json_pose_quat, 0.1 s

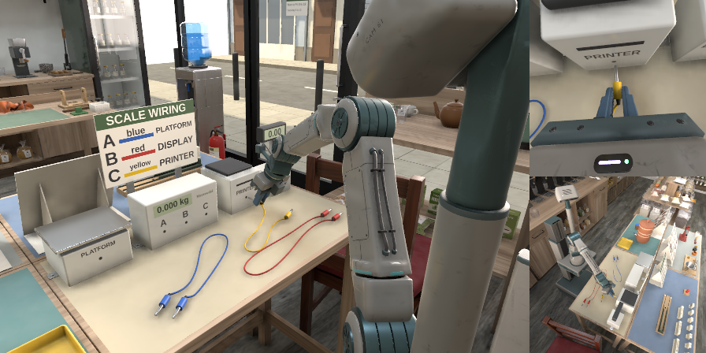R 637 -218 50, 50 3 -86, 6 -100 0, 14. Base. Camera -178 472 568, 70 -61 -38, -66 -75 0
{"arm": {"position": [0.637, -0.218, 0.050], "rotation": [0.009, -0.965, -0.030, -0.260], "gripper": 0.014}, "base": [0.000, 0.000, 0.000]}

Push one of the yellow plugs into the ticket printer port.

{"arm": {"position": [0.645, -0.217, 0.050], "rotation": [0.009, -0.965, -0.030, -0.261], "gripper": 0.000}}
